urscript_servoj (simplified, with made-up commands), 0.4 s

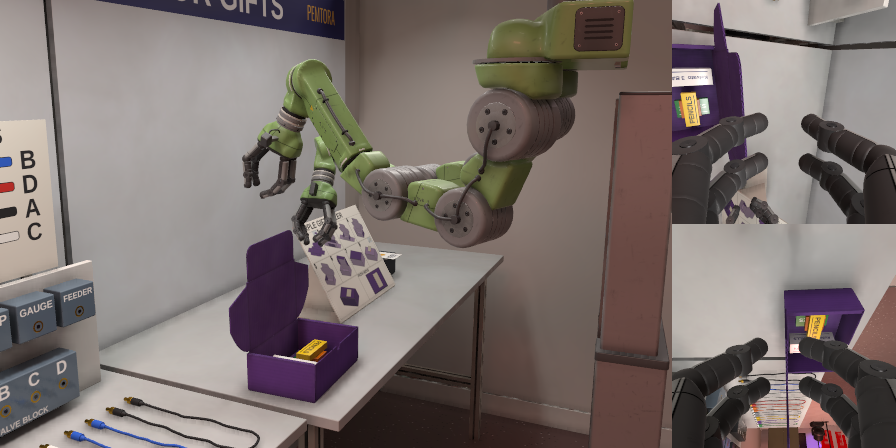R joints 14 41 23 47 145 155 -68, 637 -220 268, -2 48 -87, -100 0 2, 24, tips 18 -20 147, 18 20 147, -18 20 146, -18 -20 147. L joints -21 23 62 54 111 147 -45, 637 34 436, 47 0 -88, 88 0 47, 26, tips 19 21 147, 18 -21 147, -18 -21 146, -18 21 146. Torso joints 801. Base. Camera -69 1271 635, 39 -90 -20, -92 -39 0
right: servoj([0.2514, 0.7145, 0.4000, 0.8121, 2.5288, 2.7053, -1.1881])
right: rq_move(207)
right: set_thumb([0.018, -0.020, 0.147])
right: set_index([0.018, 0.020, 0.147])
right: set_middle([-0.018, 0.020, 0.146])
right: set_ring([-0.018, -0.020, 0.147])
left: servoj([-0.3581, 0.4081, 1.0754, 0.9410, 1.9315, 2.5581, -0.7814])
left: rq_move(203)
left: set_thumb([0.019, 0.021, 0.147])
left: set_index([0.018, -0.021, 0.147])
left: set_middle([-0.018, -0.021, 0.146])
left: set_ring([-0.018, 0.021, 0.146])
set_torso([0.801])
set_base([0.000, 0.000, 0.0000])

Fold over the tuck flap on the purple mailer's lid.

right: servoj([0.2504, 0.7210, 0.3980, 0.8087, 2.5276, 2.7066, -1.1877])
right: rq_move(206)
right: set_thumb([0.018, -0.021, 0.147])
right: set_index([0.018, 0.020, 0.146])
right: set_ring([-0.018, -0.019, 0.146])
left: servoj([-0.3583, 0.4122, 1.0740, 0.9380, 1.9305, 2.5604, -0.7826])
left: rq_move(202)
left: set_index([0.018, -0.021, 0.146])
set_torso([0.782])
set_base([0.000, 0.000, -0.0002])
